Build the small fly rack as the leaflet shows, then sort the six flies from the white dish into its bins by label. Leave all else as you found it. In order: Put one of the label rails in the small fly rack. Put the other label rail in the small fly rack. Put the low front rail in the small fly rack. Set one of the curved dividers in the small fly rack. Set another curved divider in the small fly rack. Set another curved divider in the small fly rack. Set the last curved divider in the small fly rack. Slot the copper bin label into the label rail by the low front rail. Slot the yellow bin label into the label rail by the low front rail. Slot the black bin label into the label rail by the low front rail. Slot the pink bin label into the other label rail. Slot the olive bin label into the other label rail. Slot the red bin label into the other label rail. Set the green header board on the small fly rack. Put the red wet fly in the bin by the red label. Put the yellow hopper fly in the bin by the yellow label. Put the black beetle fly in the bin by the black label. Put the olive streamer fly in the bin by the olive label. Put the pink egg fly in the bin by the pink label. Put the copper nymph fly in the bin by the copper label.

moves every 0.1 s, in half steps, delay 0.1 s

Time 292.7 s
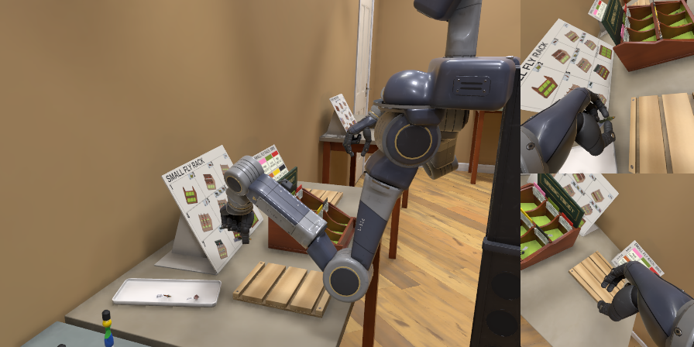C515 R592590649500600500401500512024t515527624i524566625m507566625r490540566l479539559e647586597 L495615513499600499514500401001t518465606i519443608m507456566r490459559l478459554e547610455

L582468553500520500500
L578468564502520499500e478492514
L571470572502520499500i500502499
L563470575502520499500m500500501l500500501
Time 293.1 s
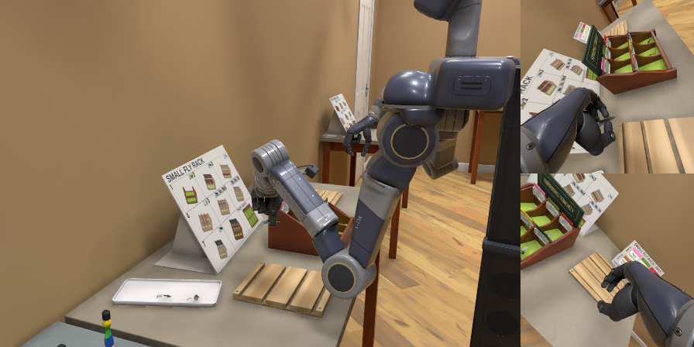C515 R592590649500600500401500512024t515527624i524566625m507566625r490540566l479539559e647586597 L511609525500600500501500400001t518465606i519443608m507456566r490459559l478459553e545610458

L556468578500518497500r500500501
L548468581500518500500m500500502
L546468585500518500500
L544470589502518499500
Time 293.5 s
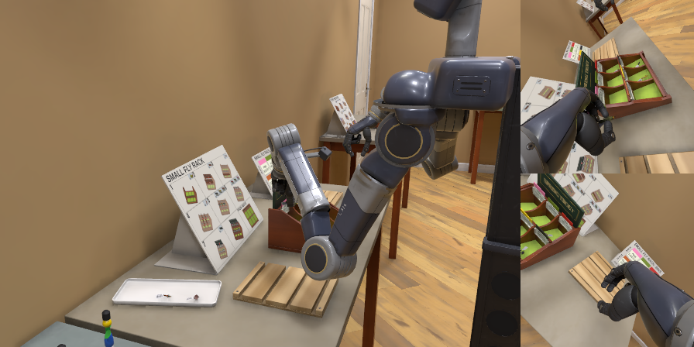C515 R592590649500600500401500512024t515527624i524566625m507566625r490540566l479539559e647586597 L524602543500600499486499401001t518465606i518443608m507456567r490459560l478459554e536605467

L543476590502518499500
L544484592502518499500i501503498
L544496592503518500500t501497499m500500499
L540510587503516500500i501504498r500500499l501500499
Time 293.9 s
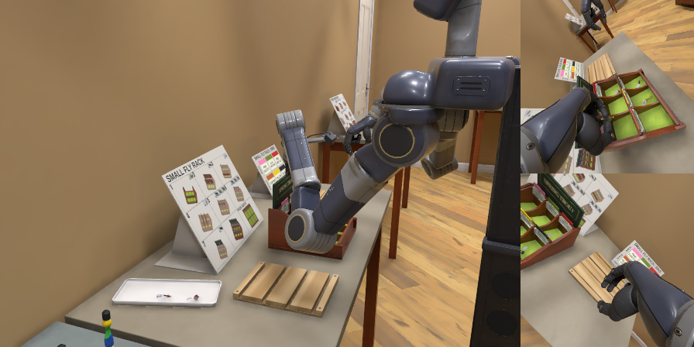C515 R592590649500600500401500512024t515527624i524566625m507566625r490540566l479539559e647587597 L535597566500600498470498404001t518465606i519443608m507456568r490459560l478459554e529594486

L528538564503512500500
L515566536503508500500m500500499r500499499
L505580514
L497578500
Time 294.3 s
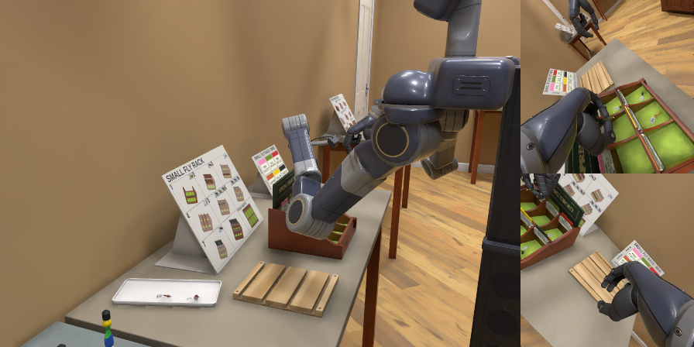C515 R592590650500600500401500512024t515527624i524566625m507566625r490540566l479539559e647587597 L540607579500600499463499407001t518465606i519443608m507456567r490458559l479459554e532594489

L496560495i500503499
L499538496t500498499i500502499
L502518496m500500501r500500501l500500501
hold
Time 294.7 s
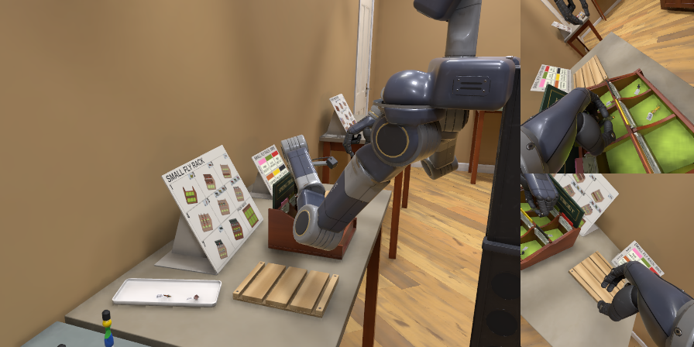C515 R592590649500600500401500512024t515527624i524566625m507566625r490540566l479539559e647587597 L540618579500600499463499407001t518465606i519443608m507456566r490458559l479459553e534597486

hold
hold
hold
L500504497
L502510496
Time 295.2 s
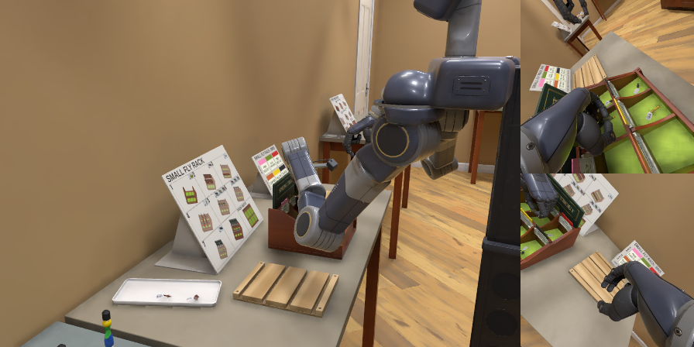C515 R592590649500600500401500512024t515527624i524566625m507566625r490540566l479539559e647587597 L540619579500600499463499407001t518466606i519443608m507456567r490458560l478459554e535598486

L504518495502500499500
L502522496
L502520496
L502516496t500498500
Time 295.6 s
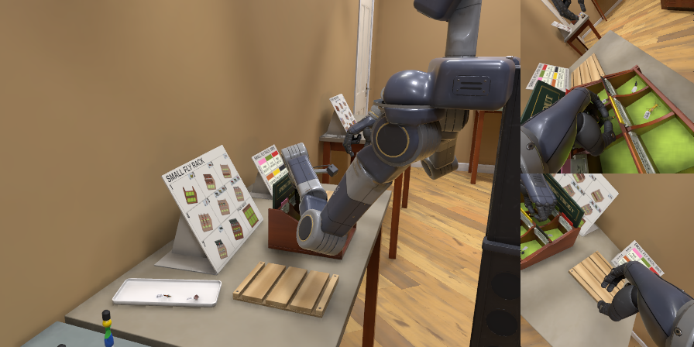C515 R592590649500600500401500512024t515527624i524566625m507566625r490540566l479539559e647587597 L541624579501600500463500407001t518466606i519443608m507456567r490458560l478459554e536599484

Lt500499500i500501500
L500502497t500501500i500499500
Lt500502500i500498500
Lt500503501i500497500
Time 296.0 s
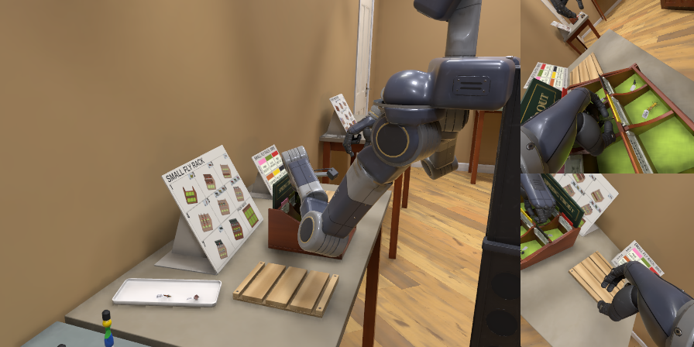C515 R592590649500600500401500512024t515527624i524566625m507566625r490540566l479539559e647587597 L541625579500600500463500407003t518467607i518442608m507456567r490458560l478459554e537600483

Lt500502500
Li499498500
Lt500501499
hold
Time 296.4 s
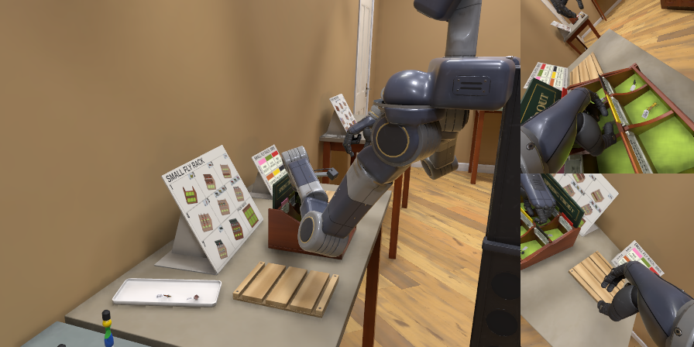C515 R592590649500600500401500512024t515527624i524566625m507566625r490540566l479539559e647587597 L541625579500600500463500407006t518469606i518439608m507456567r490458560l478459554e537600483

hold
L500486497
L500468497
L500446497t500499500m500500503r500500502l500500502
L504432495i500498500m500501505r500502503l500502503
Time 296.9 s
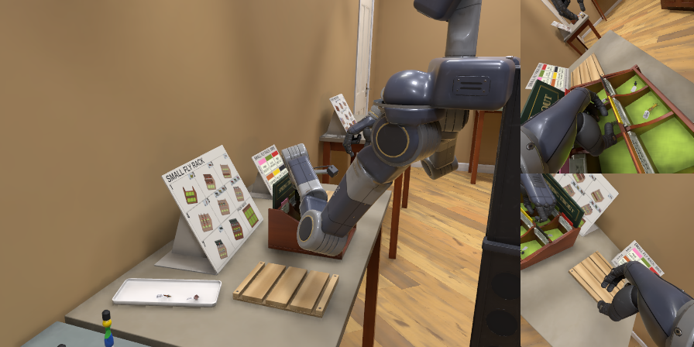C515 R592590649500600500401500512024t515527624i524566625m507566625r490540566l479539559e647587597 L540621579500600500463500407007t518469606i518439608m507456567r490458560l478459554e535598485

L500440480500488500500m499501505r500501504
L495458464501476502500m499500504r500501503l501501503
L490478453501468502500
L489492448500466503500r500500502
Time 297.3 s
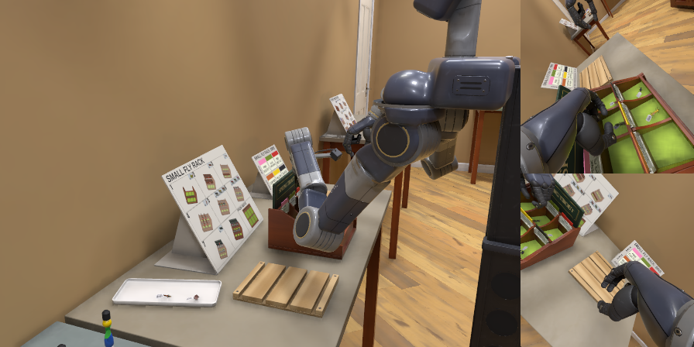C515 R592590650500600500401500512024t515527624i524566625m507566625r490540566l479539559e647587597 L540610575500600501471501404006t518468606i518437608m506457573r490459564l478461558e534598484

L488500447500464503500l500500501
L488502447500464503500
L489504448500464503500
L492508449500464503500
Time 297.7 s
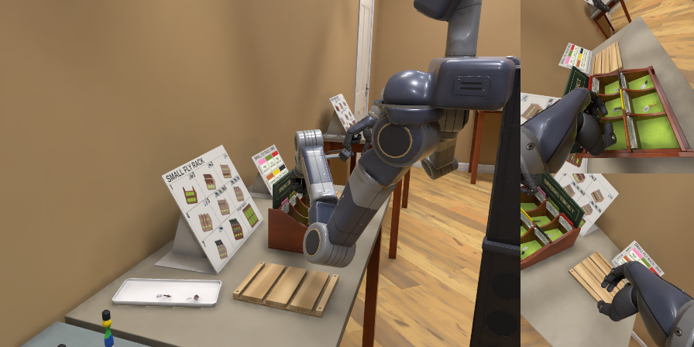C515 R592590649500600500401500512024t515527624i524566625m507566625r490540566l479539559e647587597 L537609563498600501502501400007t518468606i518437608m506456574r490460566l479461560e542606474

L492508449500464503500
L491506447500464503500
L491506447500464503500
L491508447500464503500
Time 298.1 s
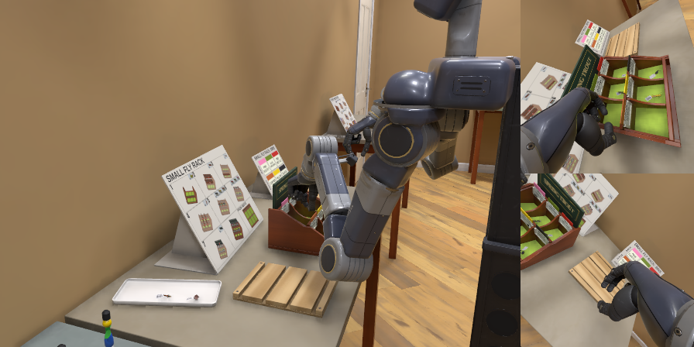C515 R592590649500600500401500512024t515527624i524566625m507566625r490540566l479539559e647586597 L535611553496600500526501404007t518468606i518437608m506456574r490460566l479461560e548609468

L491510447500464503500
L490508450500464503500
L489506451500464503500
L486506451500462503500
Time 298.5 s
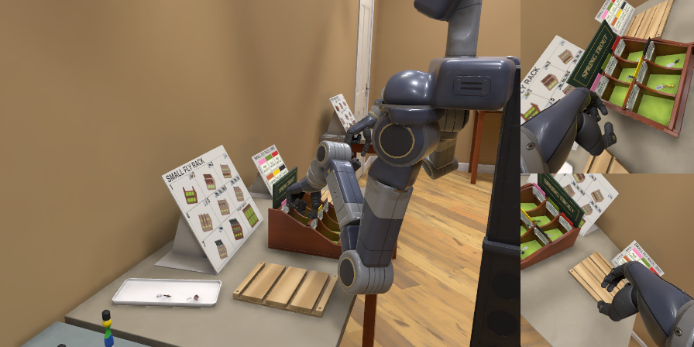C515 R592590649500600500401500512024t515527624i524566625m507566625r490540566l479539559e647586597 L532613540494600499555503417007t518468606i518437608m506456574r490460566l479461560e558613459

L486508451500462503500
L485508454500464503500
L482508456500464503500
L479508456500464503500
